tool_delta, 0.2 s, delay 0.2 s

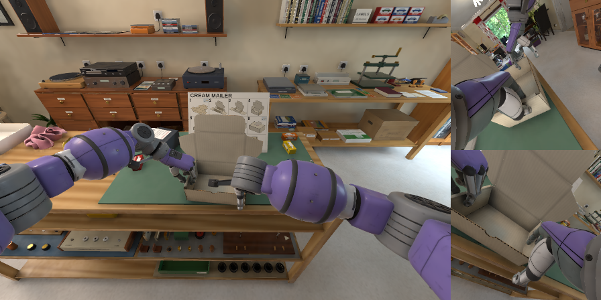R 51 464 354, 1 100 -3, 12 3 99, 51, tips 15 2 124, 15 92 125, 7 44 74, -10 41 66. L -134 468 412, 11 99 1, -99 11 0, 0, tips 15 -40 123, 16 -58 124, 6 -45 63, -10 -43 55. Base. Head 0 38. Camera 1372, 0 62 79, 100 0 0

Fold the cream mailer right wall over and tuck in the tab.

R500501503500500500500t500501500i500501500m499500500r500500499 L500503504500500500500t505468483i509541472m500500500r500501501 B500500500 E499500
